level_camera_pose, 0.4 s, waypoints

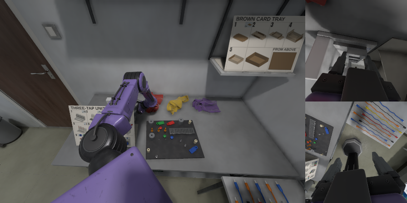R 370 290 -6, 0 100 0, 60 0 -80, 94. L -163 721 583, -73 68 3, -4 0 -100, 57. Base. Head 53 45. Camera 782, 0 71 70, 100 0 0
R593573249500600500560500420094 L459680396427568503496500400057 B500500500 E500500

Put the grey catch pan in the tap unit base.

R593572248 L453681396426567504495501400047
